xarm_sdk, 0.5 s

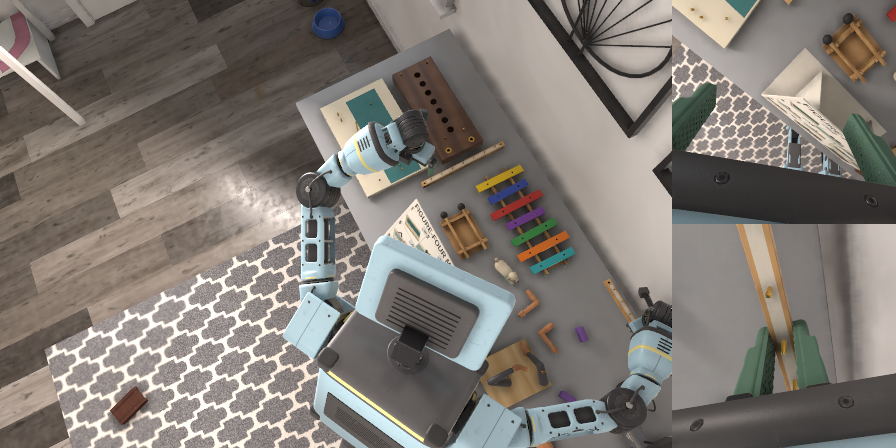R 568 -504 69, 0 0 -100, 87 -50 0, 17. L 544 286 408, 0 0 -100, 0 -100 0, 110. Base. Camera -10 -66 1926, 18 27 -95, 57 -81 -12
right.set_servo_cartesian([567.8, -504.3, 68.9, -180.0, 0.1, 60.0])
right.set_gripper_position(133)
left.set_servo_cartesian([544.1, 285.8, 407.9, 179.9, -0.2, 0.0])
left.set_gripper_position(850)
base.move(0.0, 0.0, 0.0)

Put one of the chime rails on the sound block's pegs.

right.set_servo_cartesian([579.8, -429.5, 99.9, -180.0, 0.1, 49.9])
right.set_gripper_position(74)
left.set_servo_cartesian([544.0, 285.9, 408.0, 179.9, -0.2, 0.0])
base.move(0.0, 0.2, 0.0)
